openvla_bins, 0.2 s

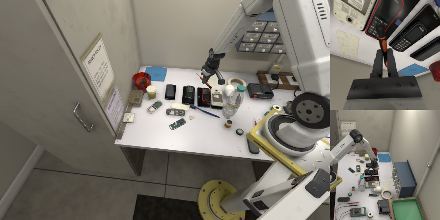R 226 -163 851, -6 50 87, -84 45 -31, 9. Camera 679, 0 -61 -79

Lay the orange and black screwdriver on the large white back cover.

143 105 148 125 143 149 0
